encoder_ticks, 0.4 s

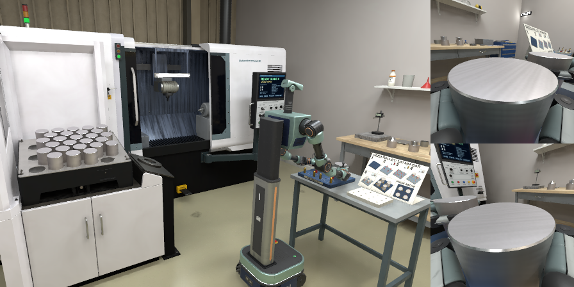R joints 21 0 50 109 -48 -28, 670 -71 118, 71 71 1, 71 -71 1, 85, tips 0 -55 144, 12 47 146, -12 47 146. L joints 22 -2 48 109 -48 -29, 671 57 115, 71 -71 1, -71 -71 0, 85, tips 0 55 144, 12 -47 146, -12 -47 145. Torso joints 811. Base. Camera -1526 -1540 926, 51 82 -25, 85 -52 2
2285,2046,2616,3288,1500,1735,85,0,-55,144,12,47,146,-12,47,146,2295,2029,2593,3290,1505,1717,85,0,55,144,12,-47,146,-12,-47,145,811,0,0,2048

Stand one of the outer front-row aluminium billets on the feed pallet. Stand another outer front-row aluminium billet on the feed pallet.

2285,2047,2618,3277,1502,1744,104,0,-61,146,12,59,147,-12,60,146,2294,2029,2597,3280,1508,1726,104,0,62,145,12,-60,147,-12,-59,146,811,0,0,2048
